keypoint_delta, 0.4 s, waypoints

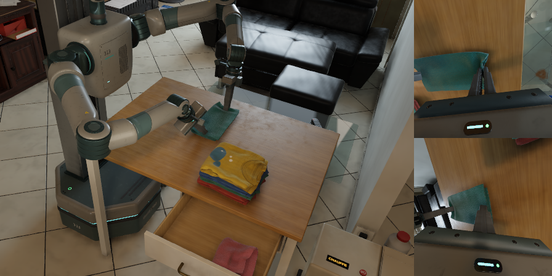R 57 945 1248, 42 77 48, -62 63 -47, 0. L 162 950 1445, -6 99 -13, 44 14 89, 6. Base. Camera 1728, 5 62 78, 100 -7 0

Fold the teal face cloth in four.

R500501500503496502498502498 L499503497503500506499500498 B500500500
